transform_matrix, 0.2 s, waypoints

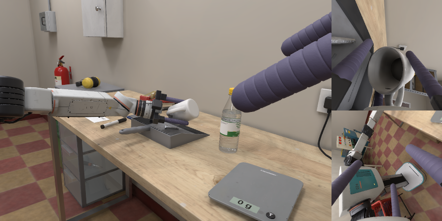R 439 -173 371, -7 82 -57, 98 -6 -21, 116. L 931 370 77, 81 -55 -19, 32 15 94, 90. Camera 278 -269 358, 63 72 -28, 76 -65 3
right matrix: 0.202 0.977 -0.071 0.439 0.573 -0.060 0.817 -0.173 0.794 -0.206 -0.572 0.371; gripper: 0.116
left matrix: 0.491 0.318 0.811 0.931 0.820 0.145 -0.553 0.370 -0.293 0.937 -0.189 0.077; gripper: 0.090

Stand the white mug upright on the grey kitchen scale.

right matrix: 0.201 0.977 -0.070 0.439 0.573 -0.060 0.817 -0.173 0.795 -0.204 -0.572 0.372
left matrix: 0.570 0.370 0.734 0.910 0.805 -0.073 -0.589 0.339 -0.164 0.926 -0.339 0.100; gripper: 0.068
